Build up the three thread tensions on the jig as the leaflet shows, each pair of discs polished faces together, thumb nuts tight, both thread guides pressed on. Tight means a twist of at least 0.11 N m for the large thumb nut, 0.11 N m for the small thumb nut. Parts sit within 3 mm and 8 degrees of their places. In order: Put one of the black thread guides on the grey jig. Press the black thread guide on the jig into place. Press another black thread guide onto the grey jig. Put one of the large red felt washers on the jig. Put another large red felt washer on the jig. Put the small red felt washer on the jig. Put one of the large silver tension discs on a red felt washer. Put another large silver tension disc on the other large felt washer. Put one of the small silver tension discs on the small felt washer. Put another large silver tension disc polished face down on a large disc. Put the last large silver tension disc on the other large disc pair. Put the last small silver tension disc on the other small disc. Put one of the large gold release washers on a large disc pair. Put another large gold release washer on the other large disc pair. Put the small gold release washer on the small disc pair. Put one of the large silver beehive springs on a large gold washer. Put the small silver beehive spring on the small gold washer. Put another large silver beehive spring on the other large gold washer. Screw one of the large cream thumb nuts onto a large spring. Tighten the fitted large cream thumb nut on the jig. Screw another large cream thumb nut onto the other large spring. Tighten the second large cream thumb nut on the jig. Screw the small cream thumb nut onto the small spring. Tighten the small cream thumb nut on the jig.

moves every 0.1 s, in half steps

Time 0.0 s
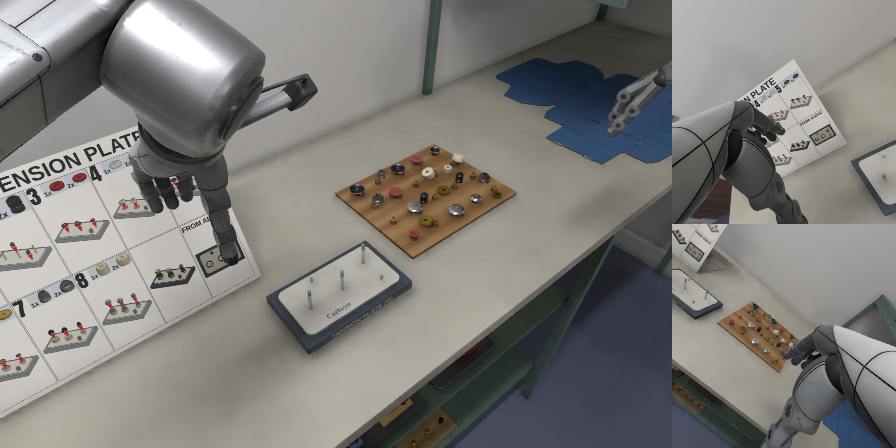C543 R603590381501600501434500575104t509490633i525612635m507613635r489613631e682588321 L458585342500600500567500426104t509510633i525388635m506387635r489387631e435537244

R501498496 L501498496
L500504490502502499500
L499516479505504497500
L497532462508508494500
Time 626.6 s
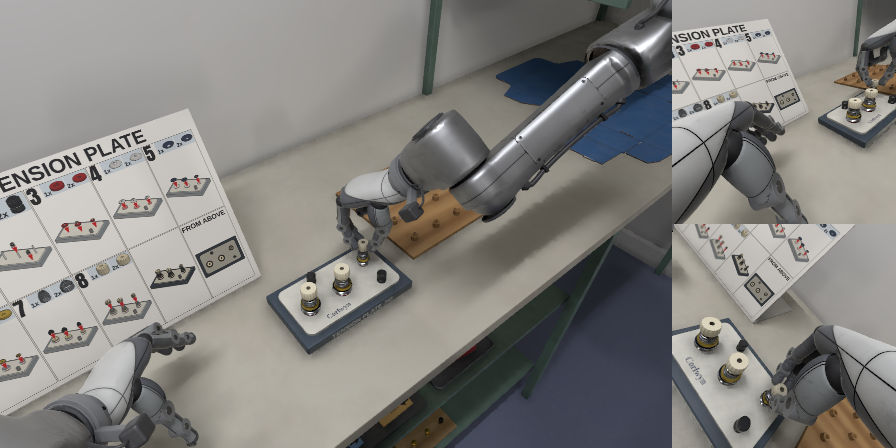C543 R502634381500600501416500554011t516535634i526562635m507562636r489546561e606552392 L445634320538589526531515406104t509510633i525388635m506387635r489387631e405571204

Rt498508498i499496499
Rt498508498
Rt498508498
Rt499515495i499493497m499488494
Rt500524491i498488495m499484491r500500501
R504500499502504499500t500526490m499483491e489496502
R503500497502510499500t500525490r499500500
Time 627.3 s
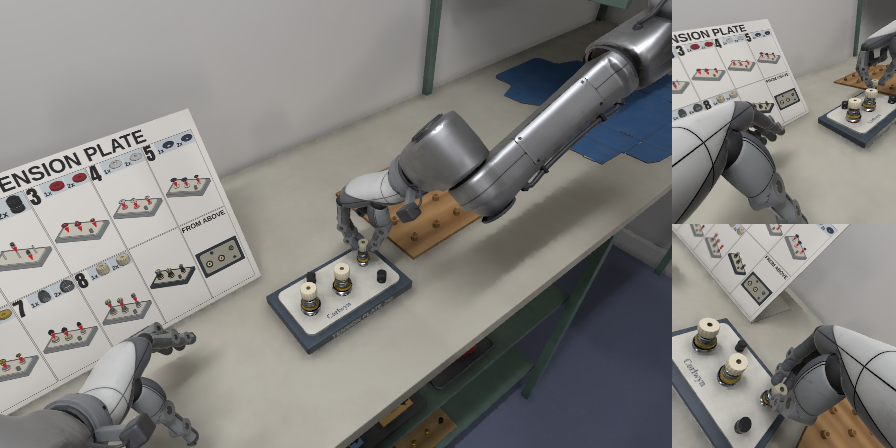C543 R502634381500600501417500556009t516536633i526561635m508562636r489546561e605552392 L445634320537589526531515406104t509510633i525388635m506387635r489387631e405571204

R503498497500514500500t500525490r500500499
R503498497500520500500t500525490
R503498497500524498500t500525490
R503498497500526498500t500525490i497490496
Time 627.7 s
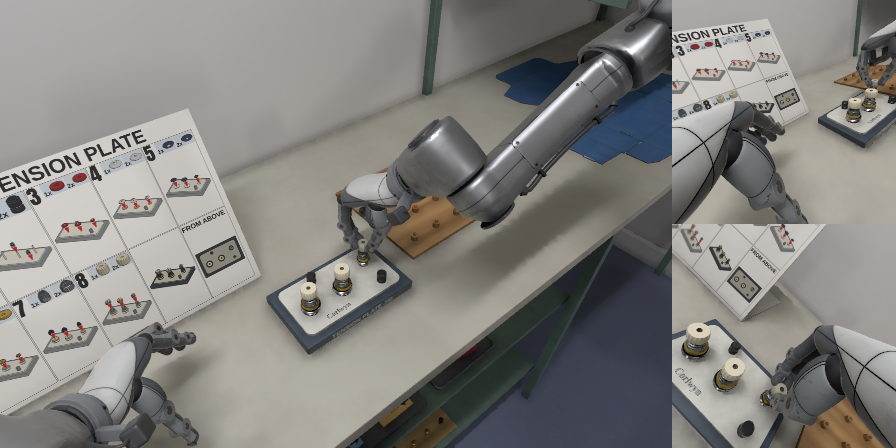C543 R502634381500600501425500566009t516536633i526560635m510562636r489546560e602553392 L445634320537589526531515406104t509510633i525388635m506387635r489387631e405571204

R503500497500522498500t500525490m496482490
R501500496500518500500t500525490
R501498496500512500500t500524490
Rt501524490
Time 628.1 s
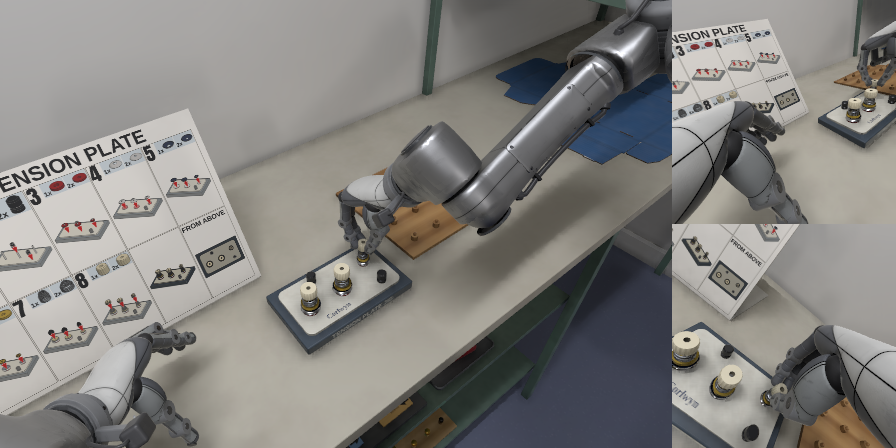C543 R503634381500600500435500576008t516536633i526560635m509562636r489546560e599554393 L445634320537589526531515406104t509510633i525388635m506387635r489387631e405571204

Rt501524490
Rt501524490m497482490
Rt501524491
Rt502531487i497488495m496478488
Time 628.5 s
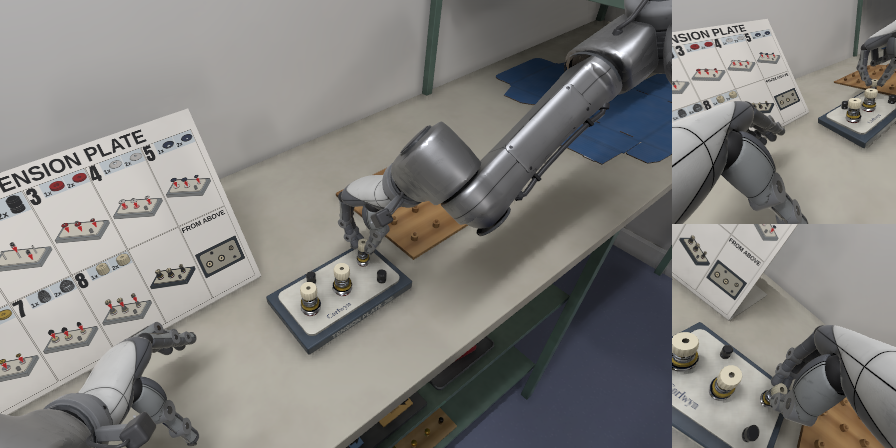C543 R502634381500600500435500576009t516536633i526559635m511563636r489546560e599554393 L445634320537589526531515406104t509510633i525388635m506387635r489387631e405571204

Rt502533485i497488495m494476487
R503498497502502499500t503533485
R502498499502508499500t502532485i497487494m499480488
R502498499500516500500t502532485i496486494
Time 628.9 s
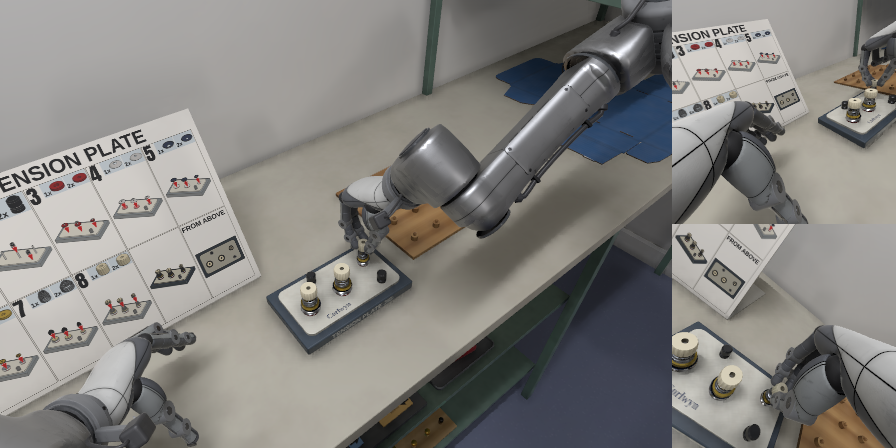C543 R503634381500600501438499578006t517538633i527560635m506560635r489546560e598554393 L445634320537589526531515406104t509510633i525388635m506387635r489387631e405571204

R502498499500524500500t502532485i496486494e473498502
R500498498500528500500t502532485
R500498498500528498500t502532485
R500498498500524498500t502532485
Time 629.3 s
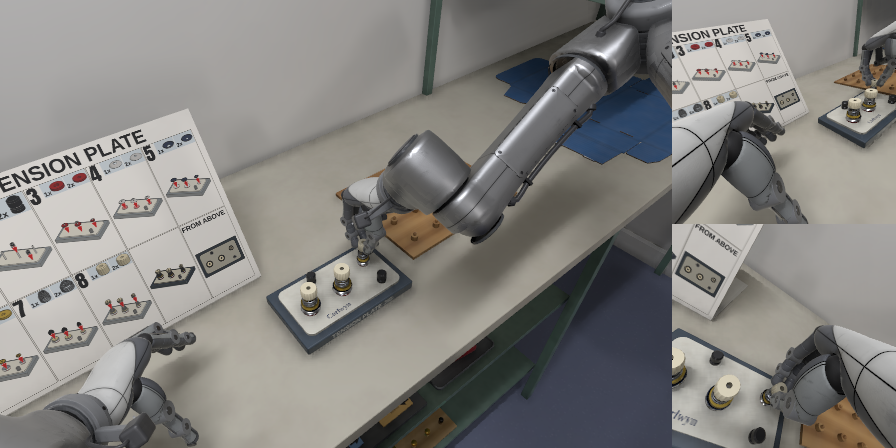C543 R503634381501600501453500588007t516537633i526560635m508560635r489546560e593554393 L445634320537589526531515406104t509510633i525388635m506387635r489387631e405571204

R502498499500518500500t502532485
R502498499500512500500t502532485
Rt502532485
Rt502532485m497479487
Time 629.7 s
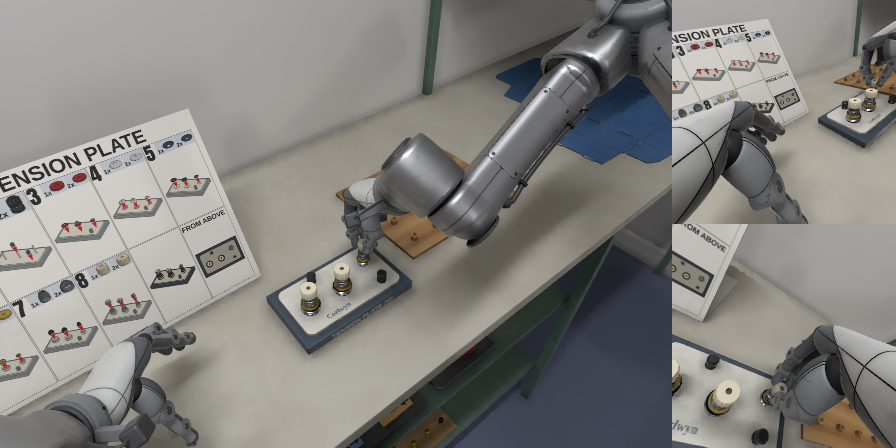C543 R503634381501600501459500591007t516537633i526560635m508560635r489546560e590554394 L445634320537589526531515406104t509510633i525388635m506387635r489387631e405571204

Rt502532485
Rt502532485
Rt500517494i498493497m498489494
Rt500501500i500499500m500499500
Rt500499500i500501500m500501500
hold
Rt500500499i500501499m500500499
Rt500500499i500501500m500501500
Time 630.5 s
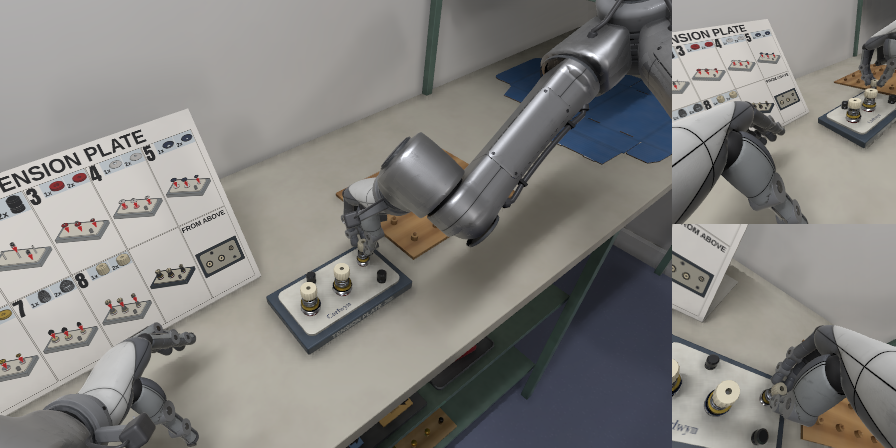C543 R503634381501600501460500591012t516535633i527563635m507562635r489546560e590554394 L445634320537589526531515406104t509510633i525388635m506387635r489387631e405571204

Rt499496500i500505500m501505500r500500501
Rt499491500i500511500m500512499r500498505
Rt498491501i499512500m500513499r500499506
Rt499495501i499507500m499507500r500499506
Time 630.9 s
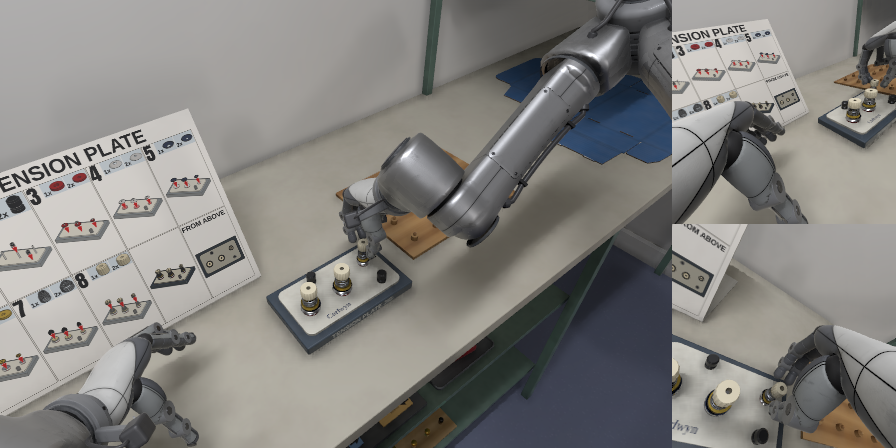C543 R503634381501600501460500591031t515527633i526574635m507574635r489545565e590554394 L445634320537589526531515406104t509510633i525388635m506387635r489387631e405571204

Rt500500501r500499506
hold
Rm500499500r500499503
hold
Rr500500501
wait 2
Ri500501500
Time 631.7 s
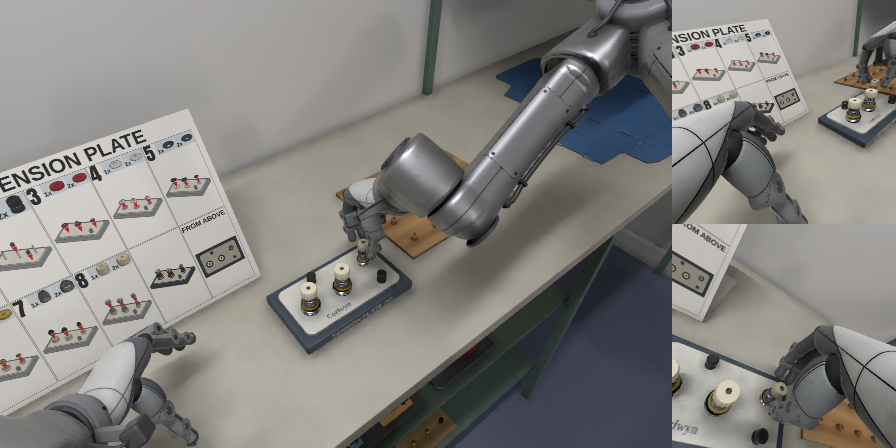C543 R503634381501600501460500591030t515528634i526574635m507574635r489544571e590554394 L445634320537589526531515406104t509510633i525388635m506387635r489387631e405571204

Rt500506499i500498500m500497499r500500499
R502498499500492500500t500501500i500500501m500499500r500500501
R502498499500476500500t500503499i500499500m500499500r500499500
R502498499500456500500t500498500i500499500r500500501e542494498
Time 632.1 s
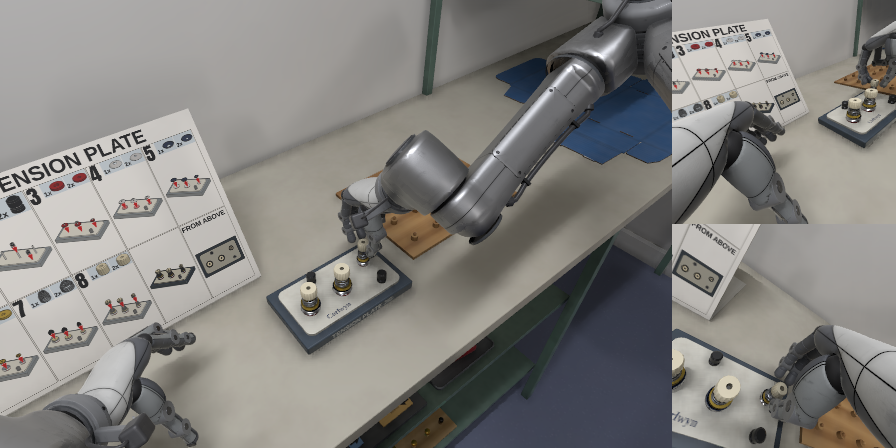C543 R503634381501600501450500586026t515530634i526574635m507573635r489543571e592554394 L445634320538589526531515406104t509510633i525388635m506387635r489387631e405571204

R502498499500440502500
R502498499500430502500
R502498499500426502500
R502498500500434502500e542482489
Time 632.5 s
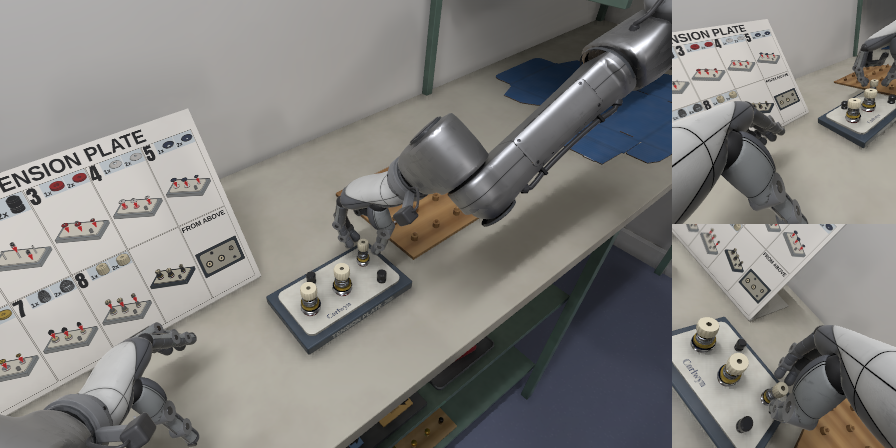C543 R503634381501600501418500558027t515529634i526573635m507573635r489543572e604552392 L446634320538589526531515406104t509510633i525388635m506387635r489387631e405571204

R502498499500450502500
R500496498500468502500
hold
R500498500
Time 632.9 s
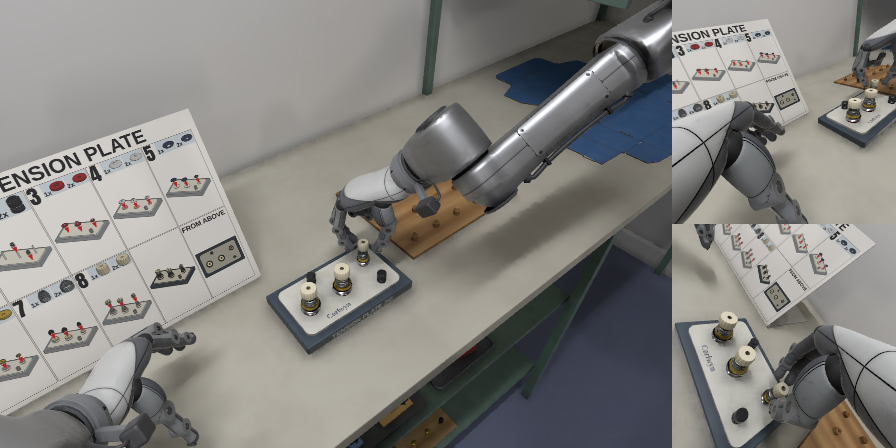C543 R503634381500600501406500535027t515529634i526573635m507573635r489543572e608550391 L445634320538589526531515406104t509510633i525388635m506387635r489387631e405571204

hold
hold
Rt500502500i500497500m500497500
Rt501503500i500495500m500496500
Rm500496500
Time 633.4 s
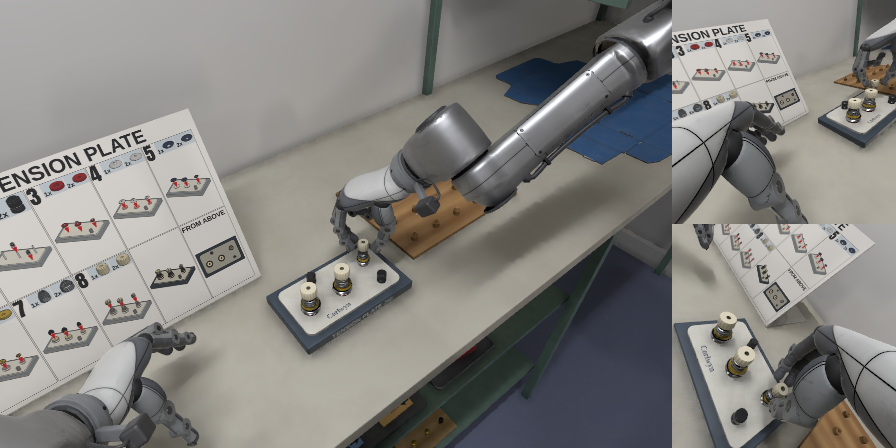C543 R503634381500600501406499535024t515530634i526570635m507570635r489543572e608550391 L445634320537589526531515406104t509510633i525388635m506387635r489387631e405571204

Rt500503500i500495500m500495500
Ri500495500m500496500
Rt500503500i500495500m500495500
Ri500495500m500495500
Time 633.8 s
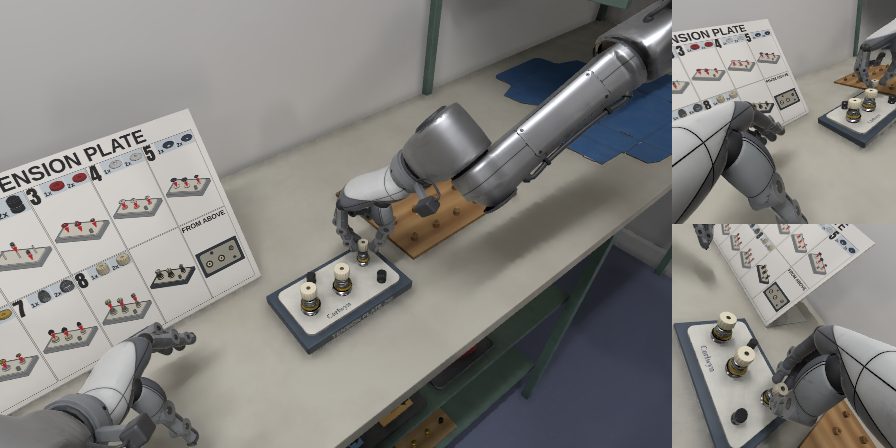C543 R503634381500600501406499535014t516534634i526564635m507565635r489543572e608550391 L445634320537589526531515406104t509510633i525388635m506387635r489387631e405571204

Rt500503500i500495500m500495500
Rt500503501i500494500m500501500
Rt500501501i499500500
Rt501513496i498493497m499492496r500500498
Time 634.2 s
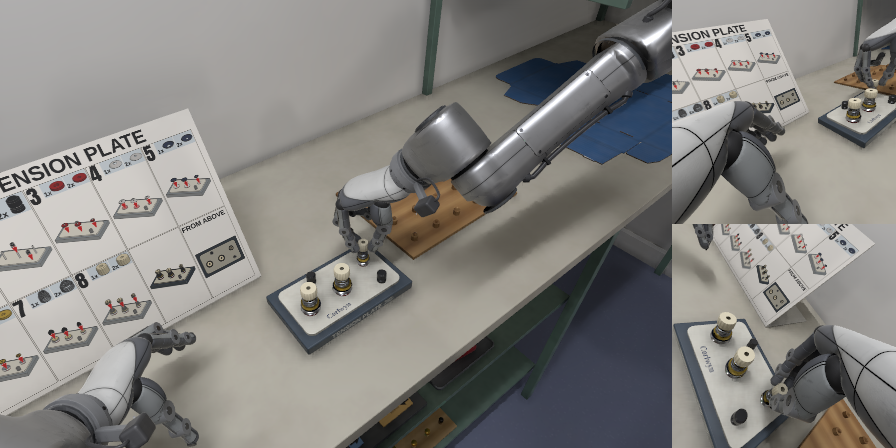C543 R502634381500600501406499535012t516535635i526562636m507565636r489543572e608550391 L445634320537589526531515406104t509510633i525388635m506387635r489387631e405571204

Rt503525489i497487494m499484493r500500497
R502498499500502500500t502523490m499485494r500500497
R500498498500508500500t502526489i497486494m499486493r500500497
R500498498500514500500t502525489r500500497
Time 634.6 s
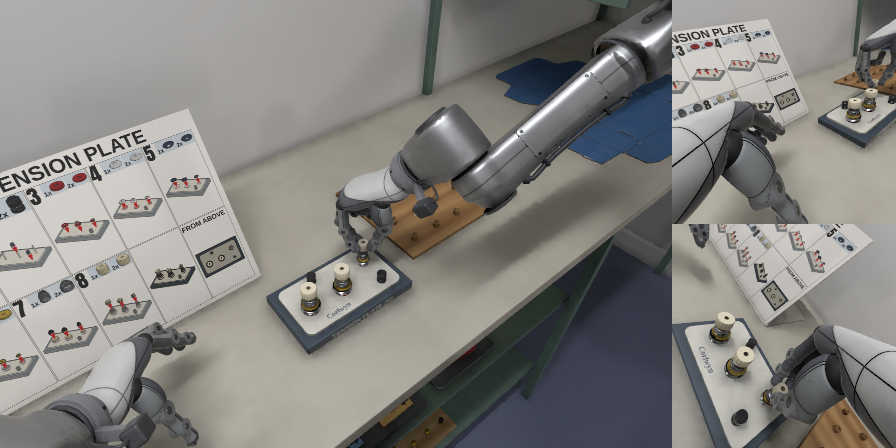C543 R503634381500600501407500538007t516537633i526560635m507562635r489544568e607550391 L445634320537589526531515406104t509510633i525388635m506387635r489387631e405571204

R500496498500520500500t502526489r500500497
R500496498500524500500t502526489m500487494r500500497
R500498498500526500500t503529487i496485494m500485493r500501497
R500498498500524500500t503533484i495483492m499483491r500501497
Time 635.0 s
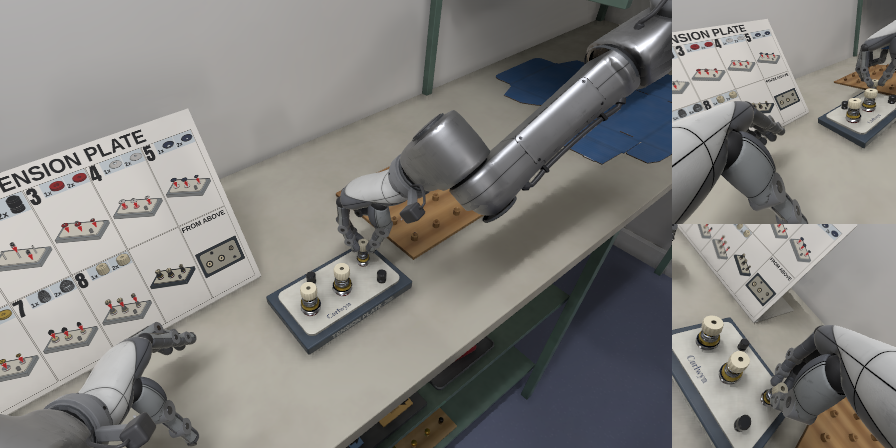C543 R503634381500600501416500554007t516537633i527559635m508562635r489544564e605552392 L446634320537589526531515406104t509510633i525388635m506387635r489387631e405571204

R500498498500518500500t504537481i495482491m498481489r500501497
R502498499500512500500t504537481r500501497
Rt504537481m500482490
R500496500t504536482i494480491m503490495r500501499
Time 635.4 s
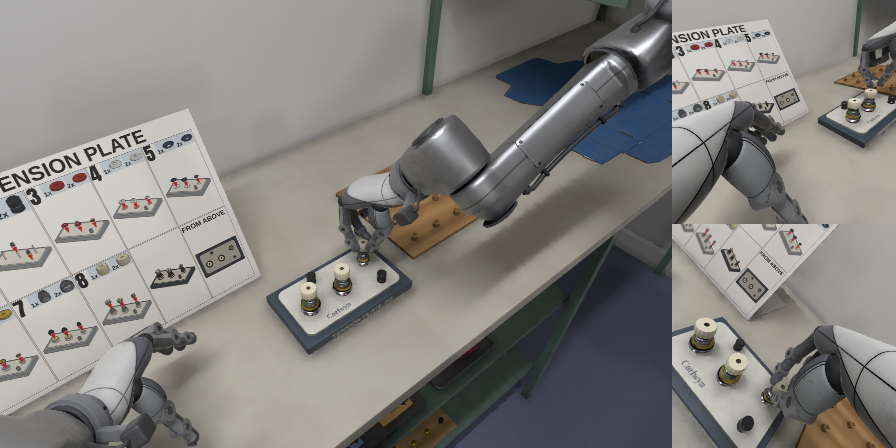C543 R503634381500600501420500559001t517539633i528560635m503553631r489545561e604553392 L446634320537589526531515406104t509510633i525388635m506387635r489387631e405571204

Rt503534482i493479490m503493497r500501499
Rt503535482
Rt501519493i493489495m500496498
Rt500499500i497500500m498499499r500499501
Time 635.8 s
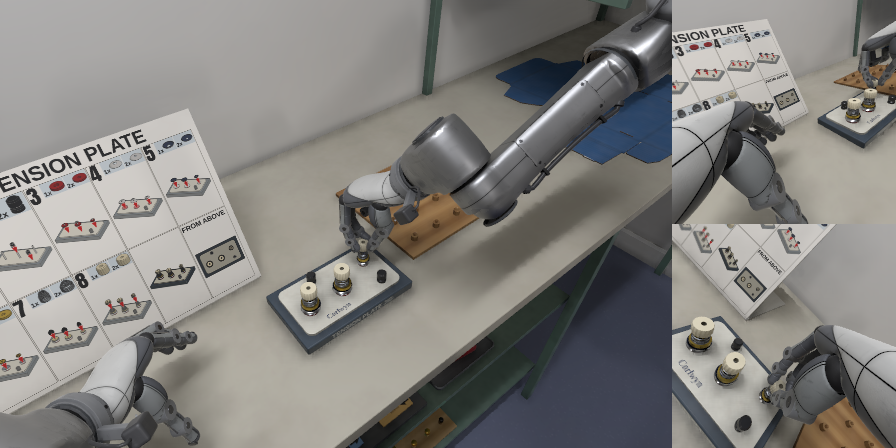C543 R503634382500600501420500560002t517539633i531559635m506554632r489546560e604553392 L446634320537589526531515406104t509510633i525388635m506387635r489387631e405571204

Ri498501500m498500500
Ri499501500m499501500
Rt500501500i500501500m500501500
Ri500502500m500502500
Rt500497499i500506499m499507500
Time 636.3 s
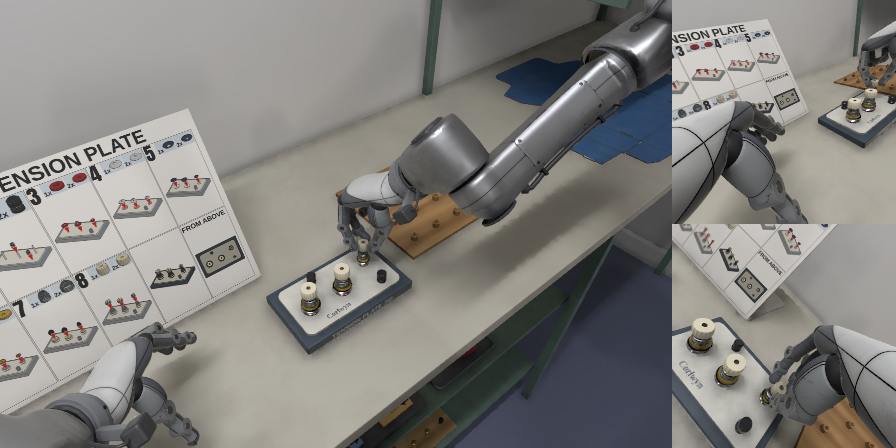C543 R503634381500600501420500560007t516536634i530562635m504555632r489545561e604553392 L446634320537589526531515406104t509510633i525388635m506387635r489387631e405571204

Rt499492500i499512500m500516502r500499505
Rt498490500i498511500m501520503r500499506
Rt499494501i498506501m503516503r500498507
Rt500499501i497501501m503505502r500499505
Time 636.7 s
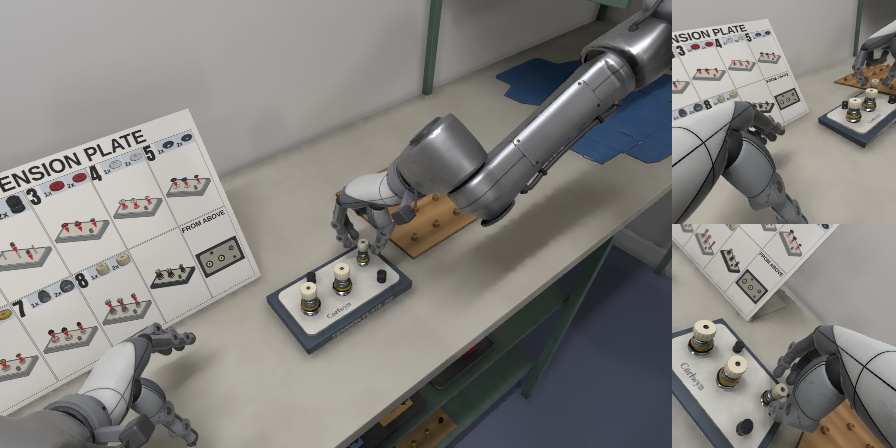C543 R502634381500600501420500559030t515527634i528573635m505574634r489544567e604553392 L445634320537589526531515406104t509510633i525388635m506387635r489387631e405571204

Rm502499501r500500504
hold
Rm500498500
Ri500500499r500500501
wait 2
Rt501504500i500496500m500496500
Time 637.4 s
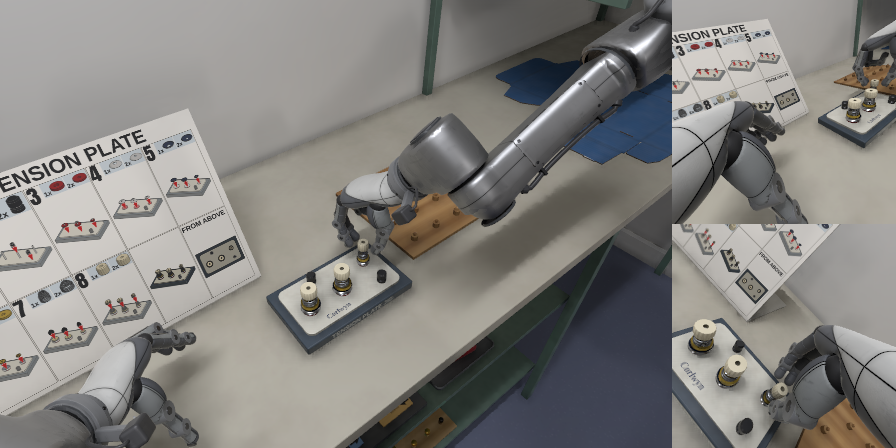C543 R503634381500600501420500559028t515528634i526572635m507573635r489544571e604553392 L445634320537589526531515406104t509510633i525388635m506387635r489387631e405571204

Rt501505500m500495500
Rt501505500m500495500
Rt501504500i500496500m500495500
Rt501504500i500496500m500495500
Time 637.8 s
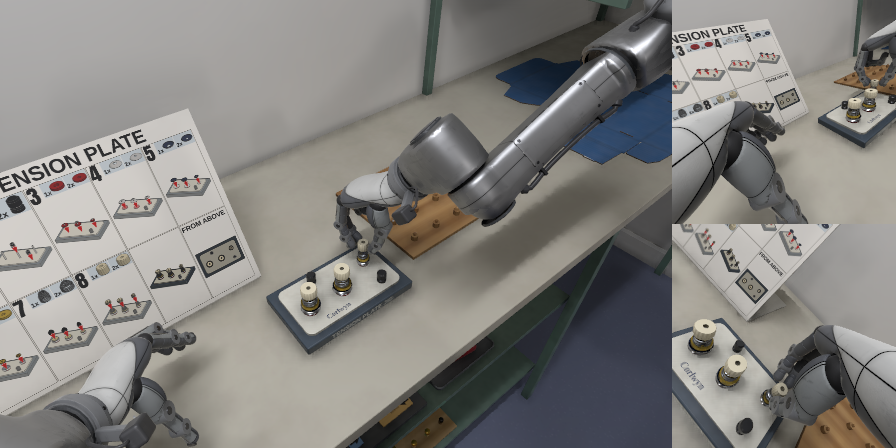C543 R503634381500600501420500559018t516534634i526568635m507567635r489544571e604553392 L445634320537589526531515406104t509510633i525388635m506387635r489387631e405571204

Rt501504500i500496500m500495500
Rt500499500i500495500m500495500
Rt500499500i500495500m500497500
Ri500495500m500500499
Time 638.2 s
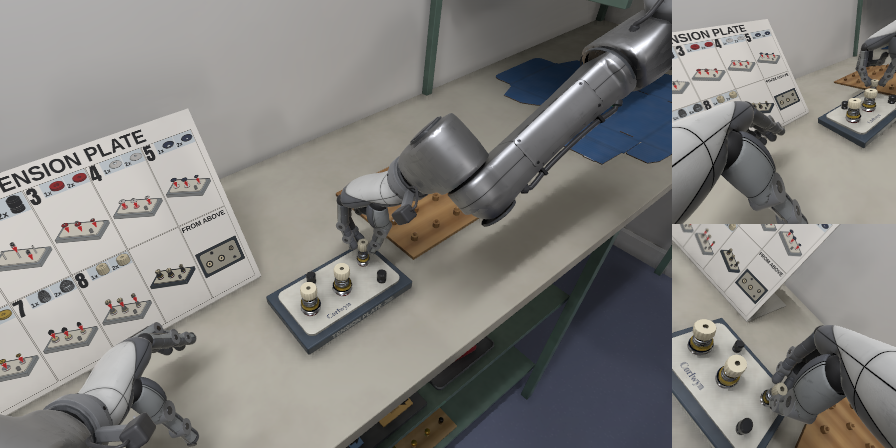C543 R503634381500600501420500559013t516534634i526563636m507563636r489544571e604553392 L445634320537589526531515406104t509510633i525388635m506387635r489387631e405571204

Rt501507498i499498499m500497498
Rt501515496i498496498m499493497r500500497
Rt502517495i498495497m499491497
Rt501515496i498493498r500500497
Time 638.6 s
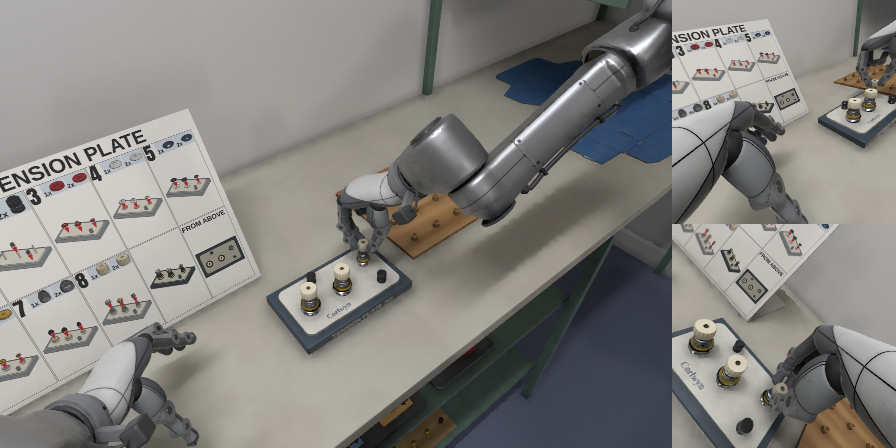C543 R503634381500600501419500559009t516537634i525562635m506562636r489544569e604553392 L446634320537589526531515406104t509510633i525388635m506387635r489387631e405571204

Rt501515495i499493497m500491496r500500497
Rt501517494i498492497r500500497
Rt501520493i498490496m499489495r500500497
Rt501520493i498491497r500500497
R500498498500502500500t501520493r500501497
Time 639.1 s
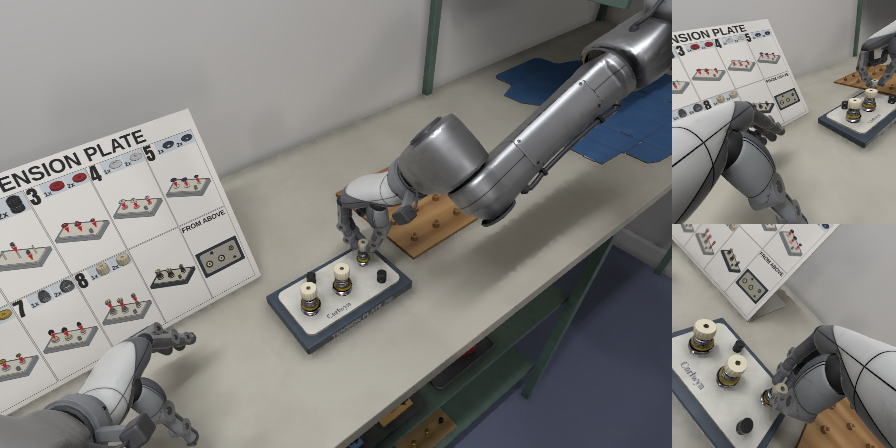C543 R503634381500600501419500559008t516537634i525562635m506561635r489544565e604553392 L445634320537589526531515406104t509510633i525388635m506387635r489387631e405571204

R502498499500508500500t501520493m500490495r500501497
R502498499500514500500t501520493r500501497
R500498498500518500500t501520493r500501498
R500498498500518500500t501520493
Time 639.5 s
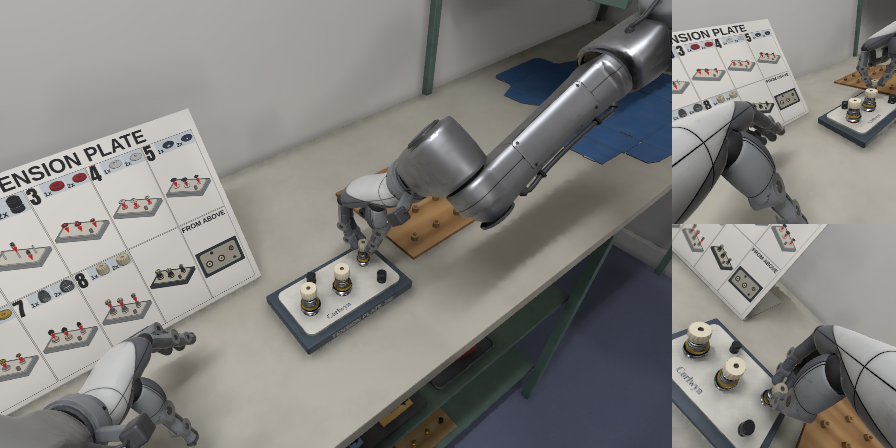C543 R503634381500600501425500566009t516537634i526561635m506562635r489545561e602553392 L445634320537589526531515406104t509510633i525388635m506387635r489387631e405571204

R500498498500514500500t500520493r500502499e481496502
R502498499500510500500t500520493
Rt500520493
Rt500520493i498492497
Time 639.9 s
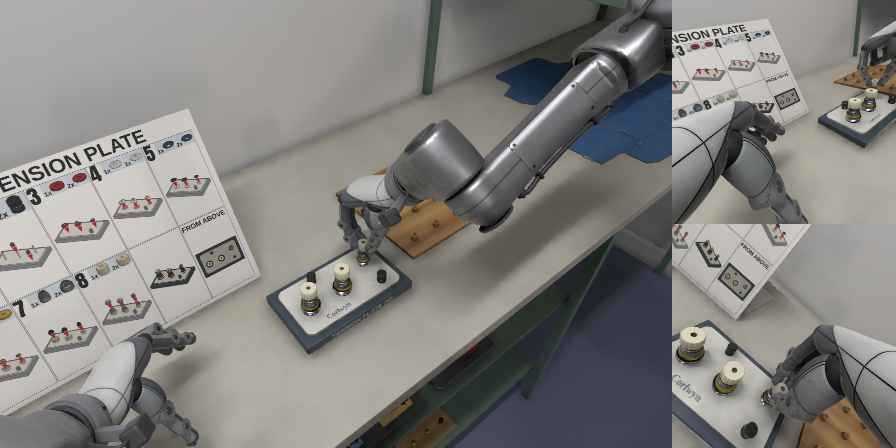C543 R503634381500600500429500571009t516537634i526562635m506562636r489547560e601553393 L445634320537589526531515406104t509510633i525388635m506387635r489387631e405571204

Rt500520493
Rt500520493
Rt501529488i497487495m499484492
Rt501531486i497486494m499483491
R502498499502504500500t501532486
R502498499502510500500t501531486
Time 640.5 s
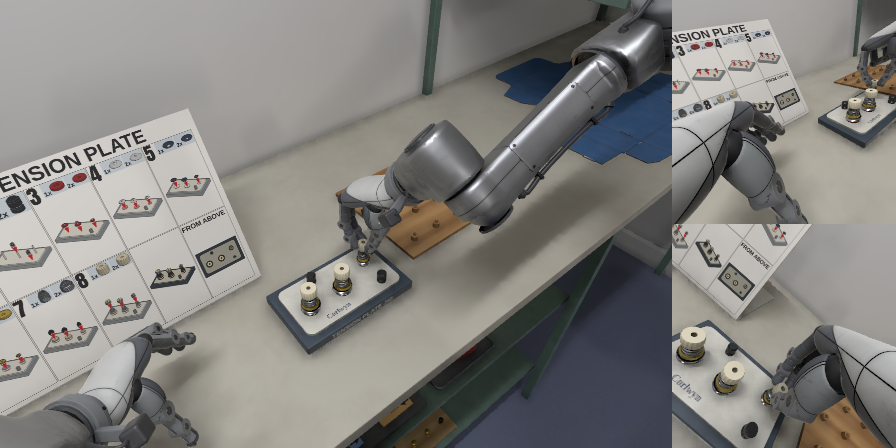C543 R503634381500600501430499571008t516537634i525561635m506562636r489547560e600553393 L445634320537589526531515406104t509510633i525388635m506387635r489387631e405571204

R502498500500516500500t501531486m499482490
R502498500500522500500t501531486
R502498500500526498500t501531486
R500498500500528498500t503531486m504492496
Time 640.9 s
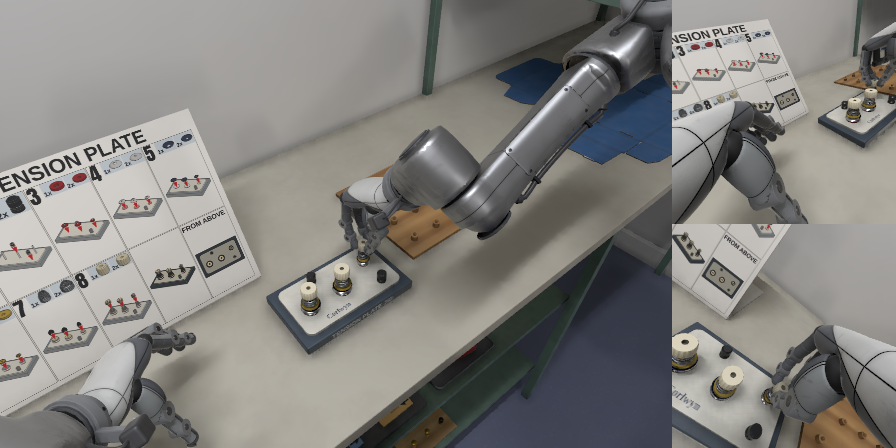C543 R503634381500600501440500580004t517539633i526562635m502555632r489547560e597554393 L445634320537589526531515406104t509510633i525388635m506387635r489387631e405571204

R500498502500528500500t503531486
R500498500500528500500t503530486m503490495
R498498500500528500500t504531486
R496498499500526500500t504531486m500488493
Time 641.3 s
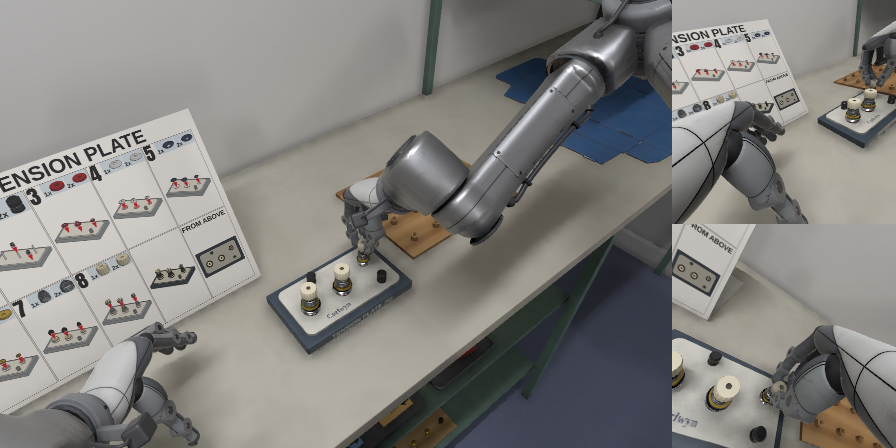C543 R503634381501600500457500590005t517538634i526563635m504557633r489547560e591555394 L446634320537589526531515406104t509510633i525388635m506387635r489387631e405571204

R498498500500526500500t504531486e467498500
R500498500500526500500t504531486
R500498500502528500500t504531486
R500498500502528500500t504530486m502490494
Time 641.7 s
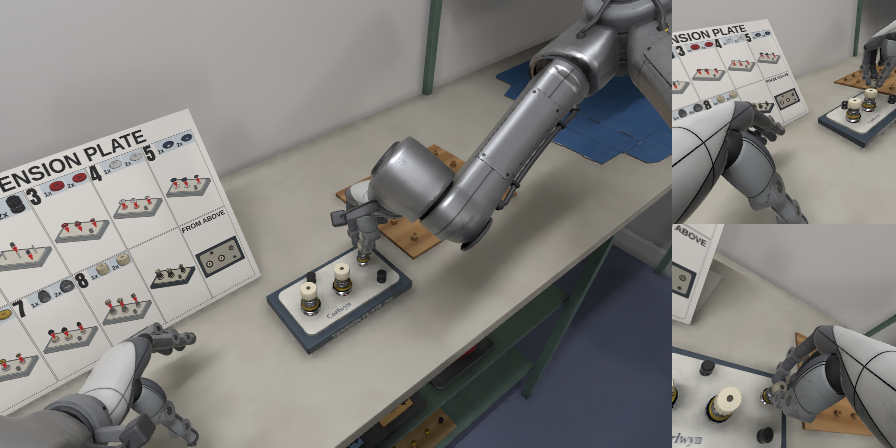C543 R503634381501600500474500597003t517539633i526562635m504554632r489547560e586555394 L445634320537589526531515406104t509510633i525388635m506387635r489387631e405571204

R500498500500524500500t504530486m502493496
R500498502500518500500t504530487
R498498501500512500500t504529486m501491495
Rt504529486i496484493
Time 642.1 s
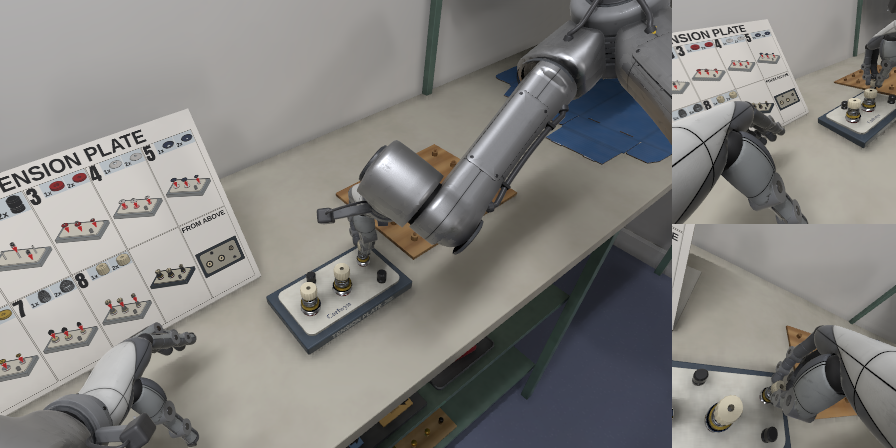C543 R503634381501600500487500599004t517539633i527563635m506555632r489547560e582555394 L446634320537589526531515406104t509510633i525388635m506387635r489387631e405571204

Rt504530486
Rt505530486
Rt505530487
Rt502516494i497492497m500495497
Rt500500499i499500500m500499500
Rt500499500i500501500m500501500
hold
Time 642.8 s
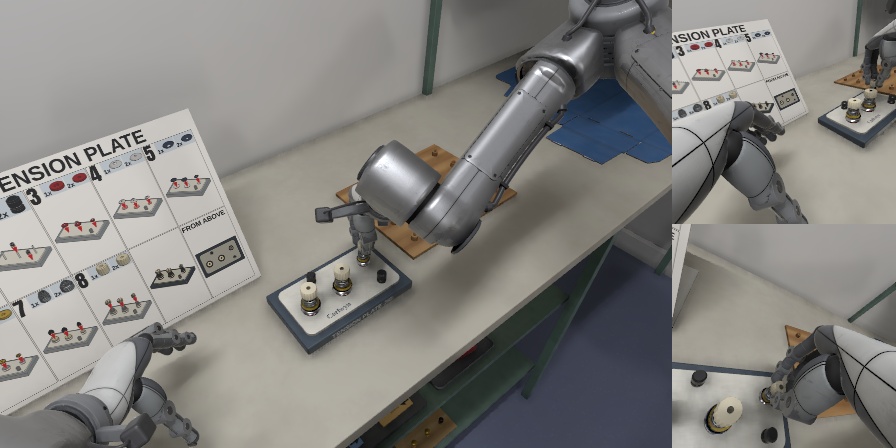C543 R503634381501600500488500599007t516537633i527564635m506555633r489547560e582555394 L446634320537589526531515406104t509510633i525388635m506387635r489387631e405571204

Rt500501500i500501500m500502500
Rt500501500i500501500
Rt500497500i500505500m500507501
Rt499493500i499508500m501516502r500498505
Rt498490500i499508500m501522503
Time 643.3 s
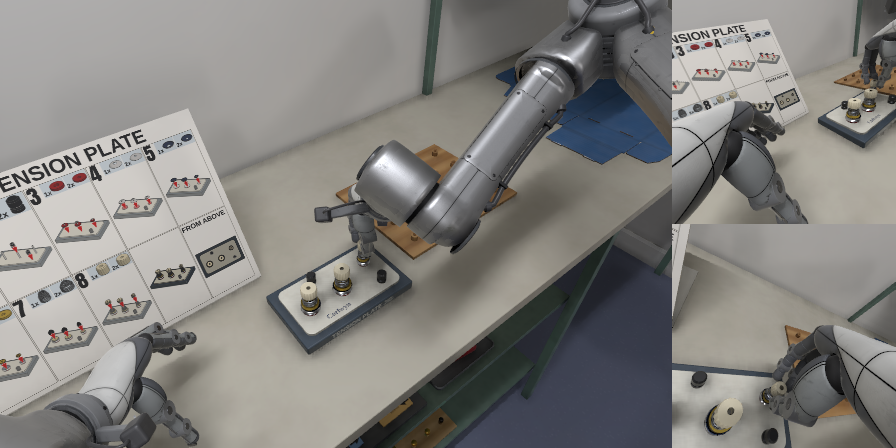C543 R503634381501600500488500599021t515532634i527571635m506566633r489546563e582555394 L446634320537589526531515406104t509510633i525388635m506387635r489387631e405571204

R499498498t499494500m502520502r500499506
Ri499501500m501506501r500499506
Ri499500500m500497500r500499505
Rr500498504
